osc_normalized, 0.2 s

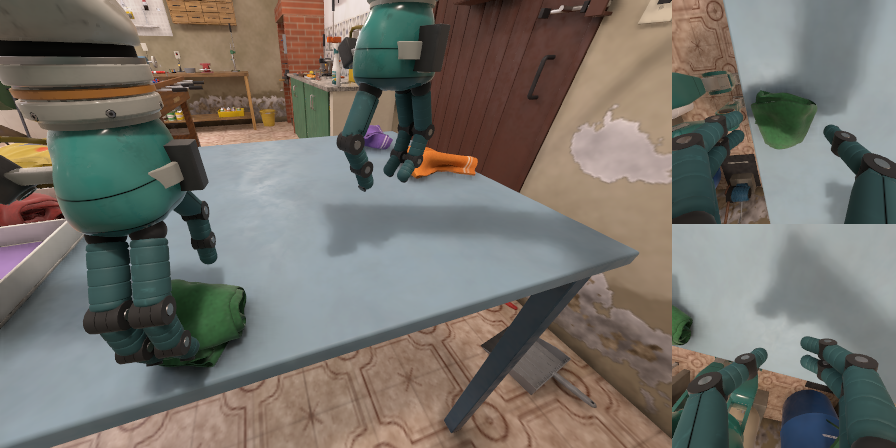R 435 -160 123, -1 0 -100, 35 -94 0, 36, tips 0 -27 145, 12 26 147, -12 26 146. L 374 57 59, 0 1 -100, 99 -14 0, 89, tips 0 53 146, 12 -53 147, -12 -53 147. Base. Head -17 34. Camera 192 -26 234, 79 -24 -57, -30 -95 0

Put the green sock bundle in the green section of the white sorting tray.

[0.000, 0.000, 0.000, 0.000, 0.000, 0.000, 0.44, 0.000, 0.000, 0.000, 0.000, 0.000, 0.000, 0.000, 0.000, 0.000, 0.004, -0.008, -0.095, 0.000, 0.000, 0.000, -0.41, 0.000, 0.000, 0.000, 0.000, 0.000, 0.000, 0.000, 0.000, 0.000, 0.000, 0.000, 0.000, 0.000, 0.000]
